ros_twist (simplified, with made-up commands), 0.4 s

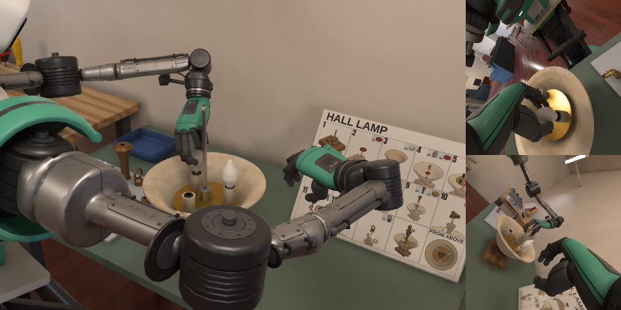R 490 -340 992, 35 47 -81, 0 87 50, 28, tips 15 25 124, 24 68 125, 6 69 125, -10 40 66, -21 39 60. L 513 -13 926, 11 -20 -97, 93 36 3, 27, tips 16 -24 124, 24 -65 125, 6 -67 125, -10 -43 56, -22 -42 51. Base. Camera -201 -813 1504, 64 61 -47, 69 -72 1

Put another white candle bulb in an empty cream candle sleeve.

right_twist: {linear: {x: 0.000, y: 0.000, z: 0.000}, angular: {x: 0.00, y: 0.00, z: 0.00}}
right_gripper: {position: 0.028}
right_thumb: {thumb_x: 0.000, thumb_y: 0.000, thumb_z: 0.000}
right_index: {index_x: 0.000, index_y: 0.000, index_z: 0.000}
right_middle: {middle_x: 0.000, middle_y: 0.000, middle_z: 0.000}
right_ring: {ring_x: 0.000, ring_y: 0.000, ring_z: 0.000}
right_little: {little_x: 0.000, little_y: 0.000, little_z: 0.000}
left_twist: {linear: {x: -0.003, y: -0.001, z: -0.001}, angular: {x: 0.32, y: -0.95, z: -1.69}}
left_gripper: {position: 0.014}
left_thumb: {thumb_x: 0.001, thumb_y: -0.004, thumb_z: -0.001}
left_index: {index_x: 0.001, index_y: -0.005, index_z: 0.004}
left_middle: {middle_x: 0.002, middle_y: -0.008, middle_z: 0.003}
left_ring: {ring_x: 0.000, ring_y: 0.000, ring_z: 0.000}
left_little: {little_x: 0.000, little_y: 0.000, little_z: 0.000}
cmd_vel: {linear: {x: 0.000, y: 0.000}, angular: {z: 0.000}}
